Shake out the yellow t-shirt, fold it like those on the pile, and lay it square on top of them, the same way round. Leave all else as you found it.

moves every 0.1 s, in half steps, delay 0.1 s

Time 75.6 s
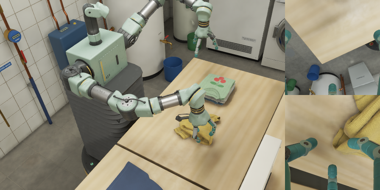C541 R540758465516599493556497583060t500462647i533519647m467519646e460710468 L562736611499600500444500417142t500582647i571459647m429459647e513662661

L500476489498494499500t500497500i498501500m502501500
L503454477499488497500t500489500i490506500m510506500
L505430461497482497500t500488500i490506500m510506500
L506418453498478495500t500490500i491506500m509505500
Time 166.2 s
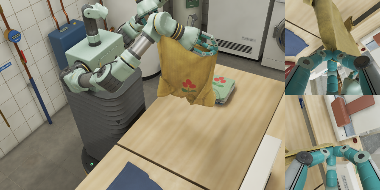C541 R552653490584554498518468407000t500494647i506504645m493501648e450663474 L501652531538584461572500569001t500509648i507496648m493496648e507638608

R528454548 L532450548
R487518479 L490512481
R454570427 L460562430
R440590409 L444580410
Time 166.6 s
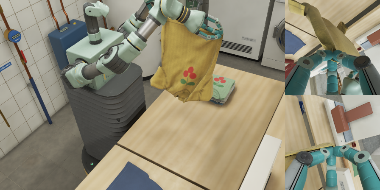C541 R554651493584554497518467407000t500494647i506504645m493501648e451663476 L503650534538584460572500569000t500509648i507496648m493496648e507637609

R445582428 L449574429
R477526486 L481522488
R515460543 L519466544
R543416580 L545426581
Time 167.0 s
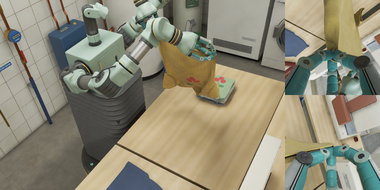C541 R549659485585553497518468407000t500494647i506504645m493501648e447668467 L498657526538584461572499569000t500509648i507496648m493496648e508639604

R553404588 L554418589
R542424567 L540436566
R506484511 L504492512
R471546460 L466552460e527522459
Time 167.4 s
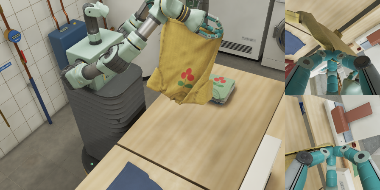C541 R557646499584554497518467407000t500494647i506504645m493501648e454659484 L506646540538583460572501569000t500509648i507496648m493496648e506636614

R447586422 L442590425
R446592422 L441594422
R471568466 L471564466
R499534519 L503528519
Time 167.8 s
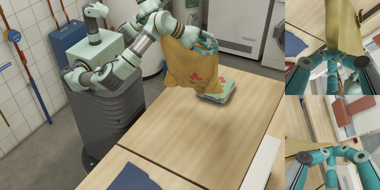C541 R549660486585553497517467407000t500494647i506504645m493501648e448667468 L498661527538584461572499569000t500509648i507496648m493496648e510640605

R511506541 L518502540
R511498532
L503496508
hold
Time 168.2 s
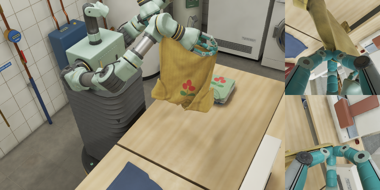C541 R551662492584554497518467407000t500494647i506504645m493501648e448669467 L500663532538583460572500569000t500509648i507496648m493496648e513643607

hold
hold
hold
hold
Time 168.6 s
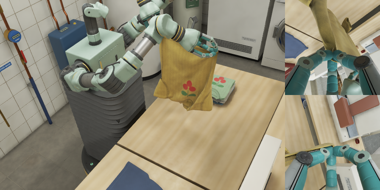C541 R551662490584554497518467407000t500494647i506504645m493501648e448670467 L500663531538584460572500569000t500509648i507496648m493496648e513643606

L498498504
L498498504
R497498501
hold
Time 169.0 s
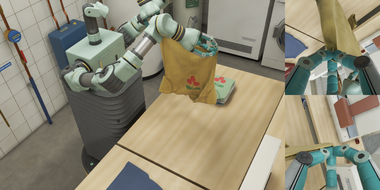C541 R551662491584554497518467407000t500494647i506504645m493501648e448669467 L500663532538583460572500569000t500509648i507496648m493496648e513643607

hold
hold
hold
R497496501 L497498501
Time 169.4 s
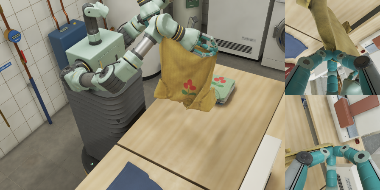C541 R551662491584554497518467407000t500494647i506504645m493501648e448669467 L500663532538584460572500569000t500509648i507496648m493496648e513643607

hold
hold
hold
hold
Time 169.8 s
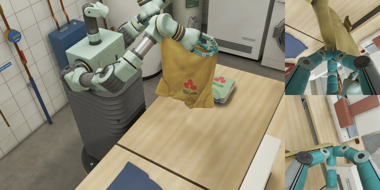C541 R551662491584554497518467407000t500494647i506504645m493501648e448669467 L500663532538584460572500569000t500509648i507496648m493496648e513643607

hold
hold
hold
hold
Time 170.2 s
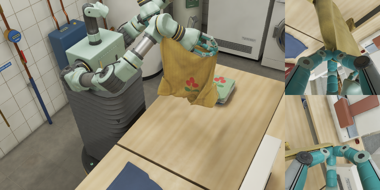C541 R551662491584554497518467407000t500494647i506504645m493501648e448669467 L500663532538584460572500569000t500509648i507496648m493496648e513643607

hold
hold
hold
hold
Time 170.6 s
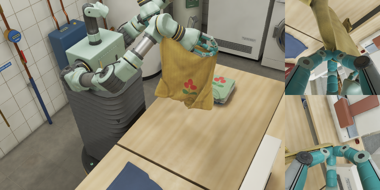C541 R551662491584554497518467407000t500494647i506504645m493501648e448669467 L500663532538584460572500569000t500509648i507496648m493496648e513643607

hold
hold
hold
hold
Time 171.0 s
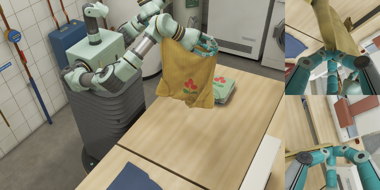C541 R551662491584554497518467407000t500494647i506504645m493501648e448669467 L500663532538584460572500569000t500509648i507496648m493496648e513643607

hold
hold
hold
hold
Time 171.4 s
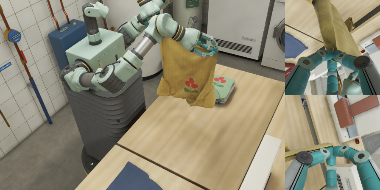C541 R551662491584554497518467407000t500494647i506504645m493501648e448669467 L500663532538584460572500569000t500509648i507496648m493496648e513643607

hold
hold
hold
hold
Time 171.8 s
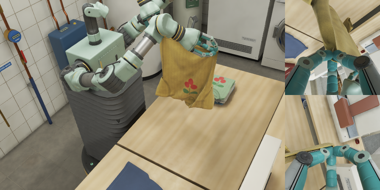C541 R551662491584554497518467407000t500494647i506504645m493501648e448669467 L500663532538584460572500569000t500509648i507496648m493496648e513643607

hold
hold
hold
hold
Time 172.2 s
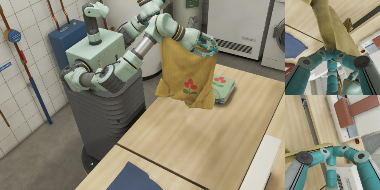C541 R551662491584554497518467407000t500494647i506504645m493501648e448669467 L500663532538584460572500569000t500509648i507496648m493496648e513643607

hold
hold
hold
hold
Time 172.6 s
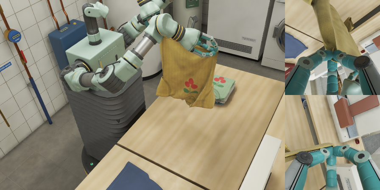C541 R551662491584554497518467407000t500494647i506504645m493501648e448669467 L500663532538584460572500569000t500509648i507496648m493496648e513643607

hold
hold
hold
hold
hold
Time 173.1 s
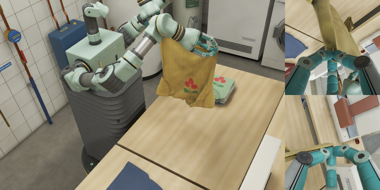C541 R551662491584554497518467407000t500494647i506504645m493501648e448669467 L500663532538584460572500569000t500509648i507496648m493496648e513643607

hold
hold
hold
hold
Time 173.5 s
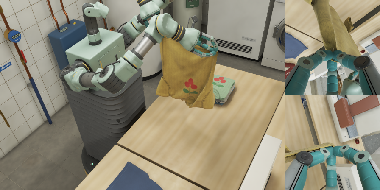C541 R551662491584554497518467407000t500494647i506504645m493501648e448669467 L500663532538584460572500569000t500509648i507496648m493496648e513643607

hold
hold
hold
hold
R501500509503500499500 L503496510
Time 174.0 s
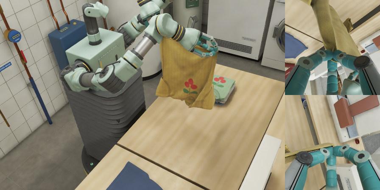C541 R551662491584554497518467407000t500494647i506504645m493501648e448669467 L500663532538584460572500569000t500509648i507496648m493496648e513643607

R506502517 L506496517
R513502527505500498500 L507496526500498500500
R516502530506500496500 L506500528
R517502533506500496500 L508502529500496500500
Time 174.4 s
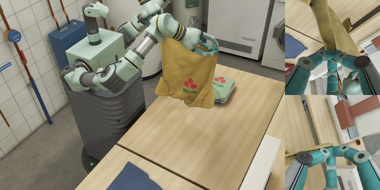C541 R553663495585553499517470406000t500494647i506504645m493501648e450670469 L502663535538584461572500569000t500509648i507496648m493496648e514644610

R516504535507500494500 L508504529
R516504535507500494500 L509504532500496500500
R515506536509500495500 L510504534
R516508535509500495500 L510506534500496500500
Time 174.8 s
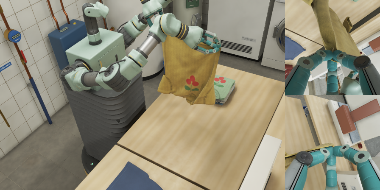C541 R557664501587550501516473405000t500494647i506504645m493501648e453671471 L504664541539583461571500571000t500509648i507496648m493495648e516645616

R517510537509500495500e516510515 L510508534
R516512535509498495500 L511510532500496500500
R512512533509498493500 L511512532500496500500
R512514533509500493500 L511512532500496500500
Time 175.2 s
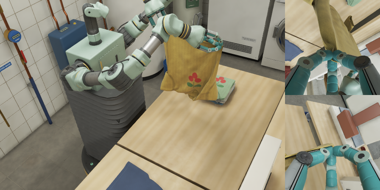C541 R560666507588548504516477404000t500494647i507504645m493501648e455672473 L506666546540583462569500572000t500509648i507496648m493495648e517647620

R512516533509500493500 L509514532502496501500
R512518533509500495500 L511516532504494502500
R512522533509500495500 L512522535504494500500
R510528534508500497500 L512530535506494500500
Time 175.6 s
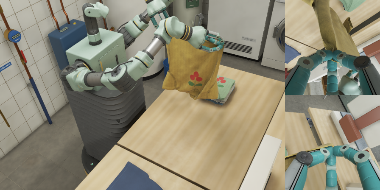C541 R563670513589545506516482403000t500494647i507504645m493501648e458675475 L509669552540584464567500574000t500509648i507496648m493495648e518649625

R510536534506498496500 L510538534508494501500
R508542529506498496500 L507542526508492501500
R504544521508500497500 L503544519508492501500
R497542503508502501500 L498544506507494503500
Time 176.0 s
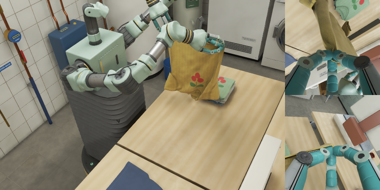C541 R565677519590542509516486402000t500494647i507504645m493501648e460680476 L511676558541586469564497577000t500509648i507496648m493495648e520653630

R490542492506502507500 L493544491507498505500
R483544478504502510500 L485544474506500507500
R479546472504502512500 L478546463506500507500
R478546463503504514500 L475546460505500509500
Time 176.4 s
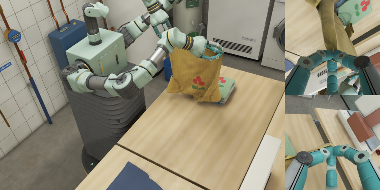C541 R564685517589546509515490402000t500494647i507504645m493501648e460685473 L510685556539588473563496578000t500509648i507496648m493495648e523656627

R477542460500506515500 L475544460505500509500
R478538459500506515500 L477540460505500509500
R479536457500506517500 L478538459507500509500
R476536453501506518500 L477536452507500509500
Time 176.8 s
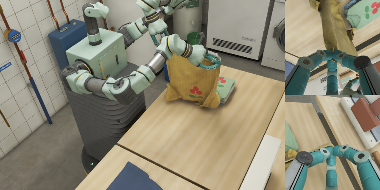C541 R560694509584555506513493401000t500495647i505504645m492502648e457687468 L506694548534591477563496578000t500509648i507496648m493495648e526659614

R475536449500506517500i472482475 L476534447505500509500
R476536447500508517500 L476534447505500509500
R477536452500508517500 L475532449505500509500
R474534457500508517500 L476532453505500509500
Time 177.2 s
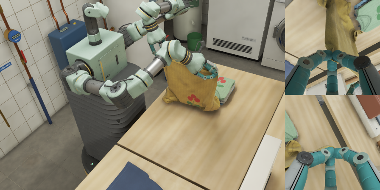C541 R556701500577563503509494401000t500496646i502506645m491500648e454688464 L502701539529594481563497578000t500509648i507496648m493495648e527662603

R475532460500506515500i475481476 L475534455506500507500
R475532460500506515500 L474536457504500506500
R475534460500508515500 L473540461504500506500
R476536458502508516500 L476540462504500506500
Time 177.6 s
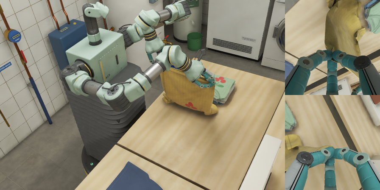C541 R552707493572570501506495400000t500496646i502506645m490499648e452689461 L498707532525595483563497578000t500509648i507496648m493495648e527665594

R479536461502508516500 L478538465504500506500
R483536463500506515500 L479536466504500506500
R482534465500506515500 L479536466504502506500
R481532466501506513500 L479534466504500506500
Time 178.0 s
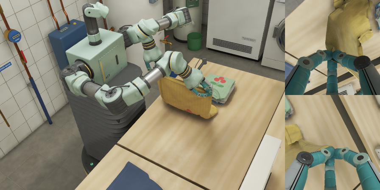C541 R548715486565576498502496400000t500496646i502506645m490499648e450690459 L494714525521597486563497578000t500509648i507496648m493495648e527670586

R482530471502506512500 L479532468502500505500
R483528472500506511500 L482532471502500505500
R485526474500506511500 L485532472502500505500
R486524477500506511500 L486530475502500505500
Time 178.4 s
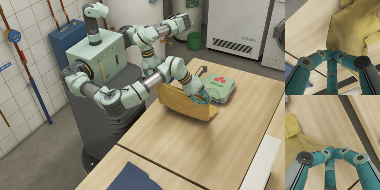C541 R545721480559581496499496400000t500496646i502506645m490499648e448692457 L491720519518598488563498577000t500509648i507496648m493495648e526674578

R486524481501506509500 L488526478
R485522483501504509500 L487522479501500503500
R486518486501504509500 L485518483501500503500
R489510491 L489510491501500503500
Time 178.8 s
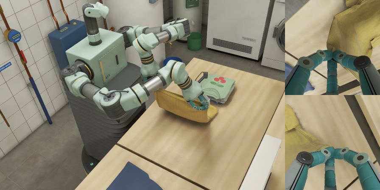C541 R543725476554584495496497400000t500496646i502506645m490499648e447693456 L489726514516598489563498577000t500509648i507496648m493495648e525679573

hold
R497498501 L497498501
hold
hold
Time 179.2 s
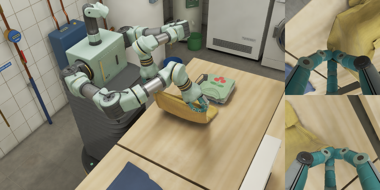C541 R542727475552585495495497400000t500496646i502506645m490499648e447693456 L488727513515598490563498577000t500509648i507496648m493495648e525680571

hold
hold
R499498502
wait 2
R494506493501502503500 L492508493
R488516482500504504500 L486518481501500503500
R482528471501506507500 L482530471500500504500
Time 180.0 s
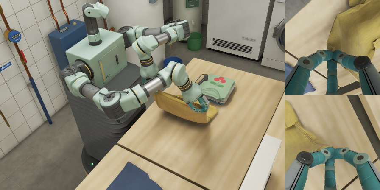C541 R542727475552585495495497400000t500496646i502506645m490499648e447693456 L488727513515598490563499577000t500509648i507496648m493495648e524680571

R478536463503506510500 L479538466500500504500
R474542457504508512500 L477546460500502506500
R471546454503508514500 L474550459500502506500
R469552453503510514500 L471554456500500506500
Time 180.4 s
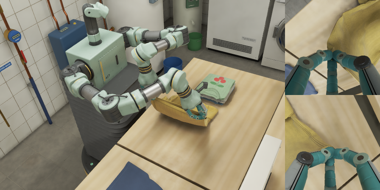C541 R539733468547588494491498400000t500496646i502506645m490499648e445696454 L484734507512599490563500577000t500509648i507496648m493495648e523686565

R468556452503510514500 L468558452500500506500
R469558453503510514500 L465562453500500506500e476562453
R472558452502510516500 L464564455500500506500
R473558455502508516500 L467564459500500506500
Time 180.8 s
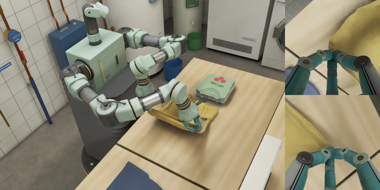C541 R533744459538592494485499401000t500496646i502506645m490499648e442700451 L479745498508599491564502577000t500509648i507496648m493495648e519694557

R474558457503508514500 L470562457500500506500
R474560459503508514500 L472558458500500506500
R474558463504508512500 L473556461500500506500
R476556469504508512500 L475552466500500506500
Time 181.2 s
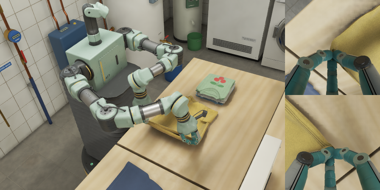C541 R528755451529595494480500402000t500496646i502506645m490499648e441705450 L473756490504600491563504577000t500509648i507496648m493495648e514704550

R479550472504506512500 L479548472
R484542476503504510500 L484540476498502504500
R486532481501504507500 L484534481
R489520489500502504500 L490520487499500502500
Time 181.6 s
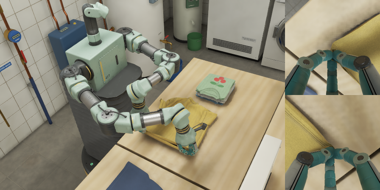C541 R524765445521598495476501403000t500496646i502506645m490499648e441710450 L469766484501600491564506577000t500508648i507496648m493495648e509712546

hold
hold
hold
hold
R501496503
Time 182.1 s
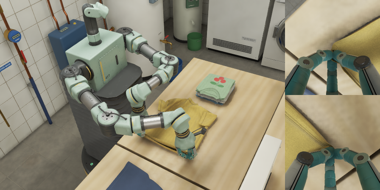C541 R523768443519598495476500403000t500496646i502506645m490499648e441711450 L468769482500600491563507577000t500508648i507496648m493495648e508714545

hold
B501496500
B503485500
B505472500
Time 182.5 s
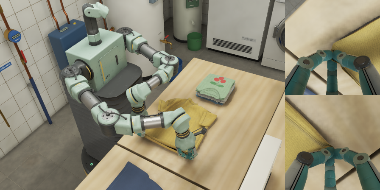C541 R523768442519598495476500403000t500496646i502506645m490499648e440711447 L468768480500600490563507577000t500508648i507496648m493495648e507714542

B506465500
B505470500
B503484499
hold
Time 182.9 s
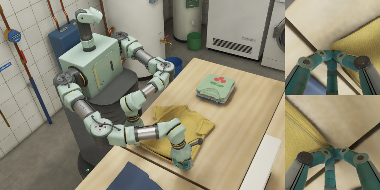C541 R517769428520598496475501403000t500496646i502506645m490499648e436711438 L462769467501600492564506577000t500508648i507496648m493495648e502714533

hold
hold
hold
hold
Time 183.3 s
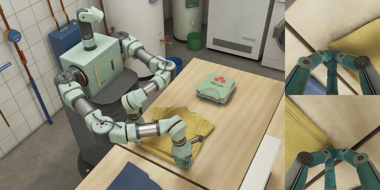C541 R518768432519598495476500403000t500497646i502506645m490499648e436711437 L463768470500600490563507577000t500508648i507496648m493495648e503714532

hold
hold
hold
hold
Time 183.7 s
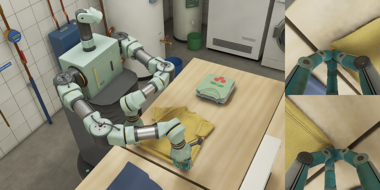C541 R517768430520598496475500403000t500497646i501507644m491499648e435711437 L462769468500600491564507577000t500508648i507496648m493495648e502714532

hold
hold
L497502501
R498496504 L496506500
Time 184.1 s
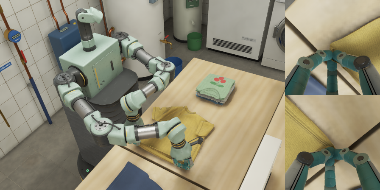C541 R517768430519598495476500403000t500497646i501507644m491499648e435711437 L462769469500600491564507577000t500508648i507496648m493495648e502714532

L494510500
L492512499
L490512498
L492512499
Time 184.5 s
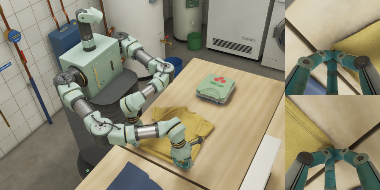C541 R517768430519598495476500403000t500497646i501507644m491499648e435711437 L461771468500600491564507577000t500508648i507496648m493495648e501715531

L493506501
L497502503
hold
hold
Lt500474483i469518473m530518474
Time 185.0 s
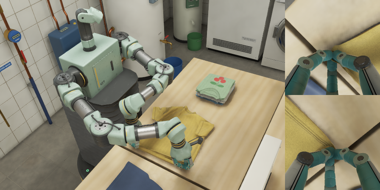C541 R517768430519598495476500403000t500497646i501507644m491499648e435711437 L461773468500600491564507577000t500508648i507496648m493495648e501716531

Lt500489492i485509487m515509488
Lt500507498i505497496m495498497
Lt500513499i512493498m488494499
Lt500514500i514492499m486493500
Li512493501
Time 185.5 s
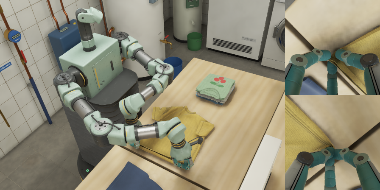C541 R517768430519598495475500403000t500497646i501507644m491499648e435711437 L461772468500600491564507577016t500517646i513493645m487492645e501716531

Lt500503500i507496501m496498501
hold
Lt500497500i498501500m503502499
Lt500492497i491505496m509506495
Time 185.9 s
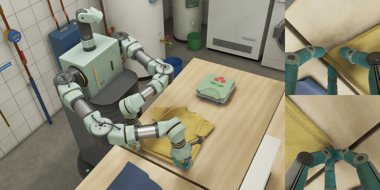C541 R517768430519598495475500403000t500497646i501507644m490499648e435711437 L461772468500600491564507577030t500523646i521488646m480488647e501716531

L499490502t500488495i485509493m515509492
L497478501t500492496i489506495m511506495
L496462500t500498500i497502500m503502500
L495452502t500502502i503498503m498498503
